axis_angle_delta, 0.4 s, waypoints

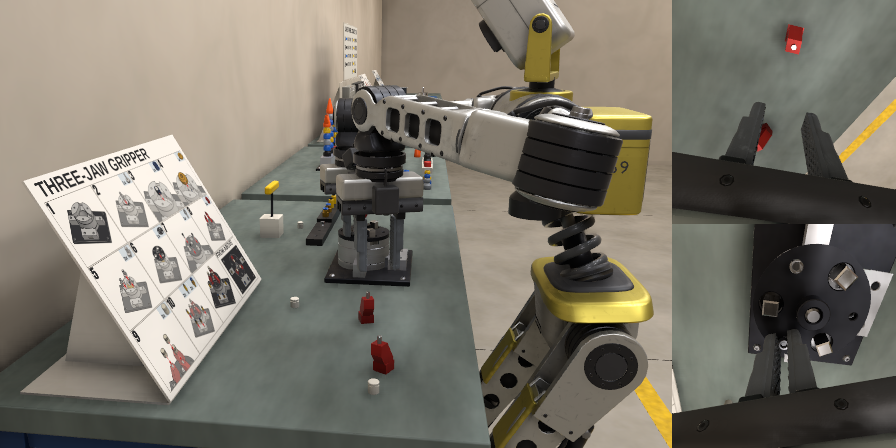R 363 19 945, 0 0 -100, -93 -36 0, 9. L 296 300 980, 0 0 -100, -95 -30 0, 36. Base. Camera 242 1135 1257, 13 -96 -26, -99 -13 0

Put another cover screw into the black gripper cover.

right rotation: -0.22 0.14 0.96 0.3; gripper: 2.4
left position: 0.0 0.1 0.0; rotation: 0.35 0.45 -0.82 0.6
base: 0.0 0.0 0.0
